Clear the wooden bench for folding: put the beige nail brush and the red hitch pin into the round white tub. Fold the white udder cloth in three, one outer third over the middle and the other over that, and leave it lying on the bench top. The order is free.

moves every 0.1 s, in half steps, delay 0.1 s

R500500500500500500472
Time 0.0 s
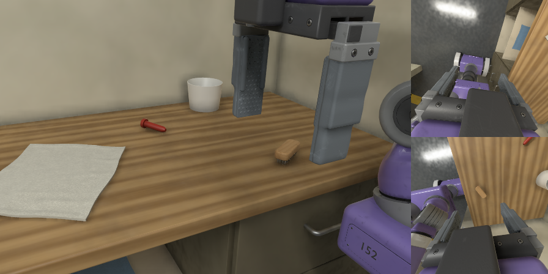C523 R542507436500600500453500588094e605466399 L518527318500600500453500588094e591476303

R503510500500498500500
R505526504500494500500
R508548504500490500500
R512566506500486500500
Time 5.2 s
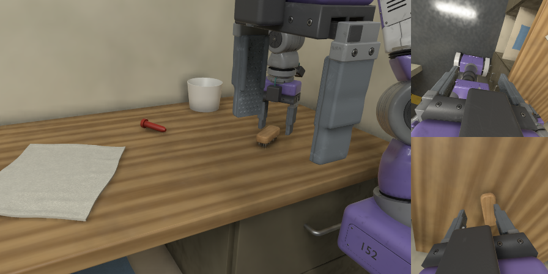C523 R548584462501600499415501553064e578471420 L518527317500600500453500588094e591476303

R493500536
R494502525
hold
hold
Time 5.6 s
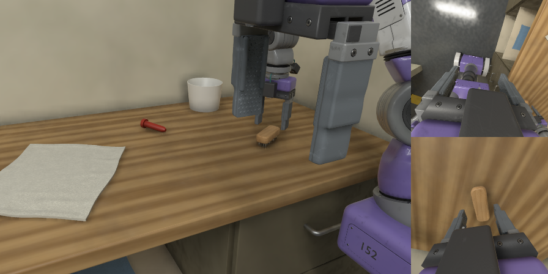C523 R547584468501600499415502553064e573473421 L518527318500600500453500588094e591476303

hold
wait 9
R500506503501498502500
R498514504502498503500
R497522502
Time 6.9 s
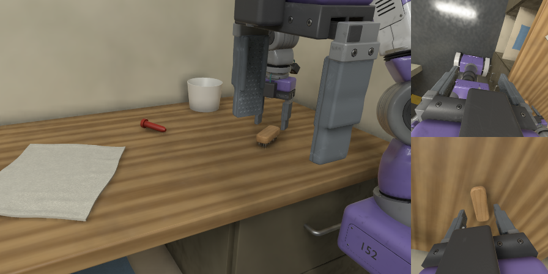C523 R547584468501600499415501553064e573473421 L518527318500600500453500588094e591476303

R496528501
R496530501
R497528500
R498522501
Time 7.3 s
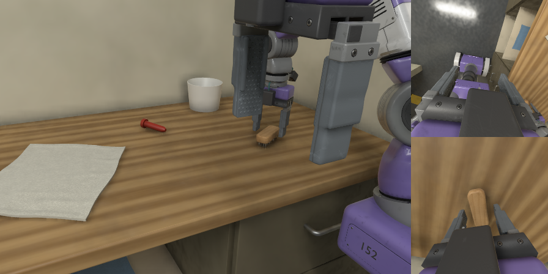C523 R546590468500600500415500553064e567475423 L518527318500600500453500588094e591476303

R500516500
R500508500
hold
hold
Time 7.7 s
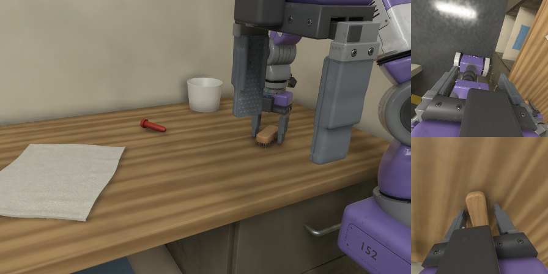C523 R546593468500600500415500553064e564477424 L518527318500600500453500588094e591476303

R500500500500500500460
R500500500500500500460
R500500500500500500460
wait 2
R498500501500500500460
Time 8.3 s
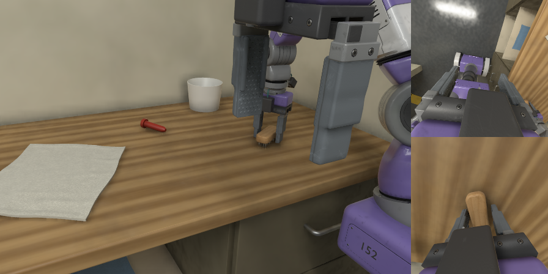C523 R546593468500600500415500553046e564477424 L518527318500600500453500588094e591476303

R498500501500500500461
R500500500
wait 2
R498482504498504501500
R495460506498510501500
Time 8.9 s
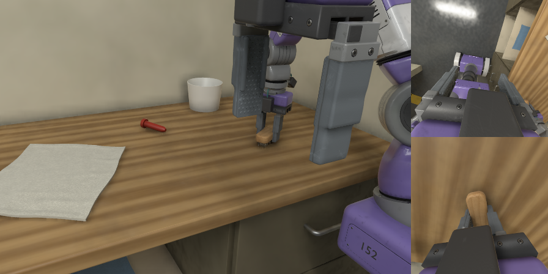C523 R546593468500600500415500553035e564477424 L518527318500600500453500588094e591476303

R490438513497518502500
R485428519495524504500
R483436523494530505500
R481452528494534505500
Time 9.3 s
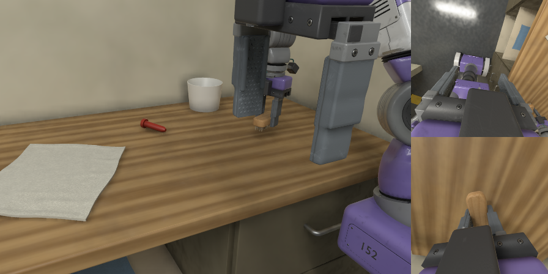C523 R544581471498600498422499563035e571474422 L518527318500600500453500588094e591476303

R478464530494534505500
R477468533495534506500
R476470534496534508500
R477472536496536508500
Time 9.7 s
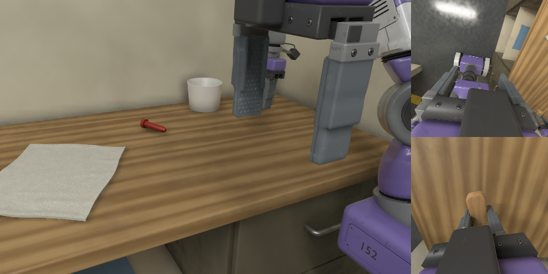C523 R539572477493600495441500581035e570474423 L518527318500600500453500588094e591476303

R477476536495536506500
R475478537496534508500
R474482538497534510500
R477482538499534508500
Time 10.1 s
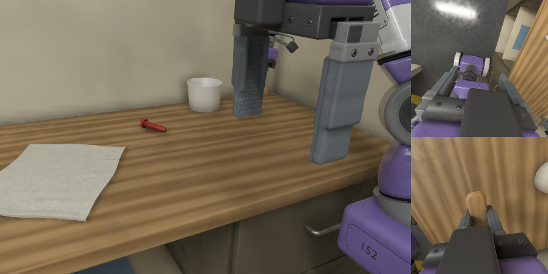C523 R534567485486599494464500593035e565477425 L518527318500600500453500588094e591476303

R475482540499534508500
R473484541499536508500
R475486542499536508500
R476488544499534508500
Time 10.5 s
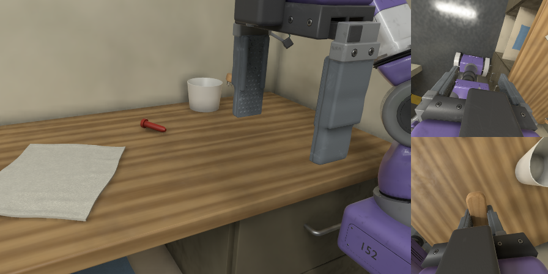C523 R528563494478598498490500600035e561480427 L518527318500600500453500588094e591476303

R475490542502534509500
R473492544502534509500
R473494544502534509500
R474496545502536509500
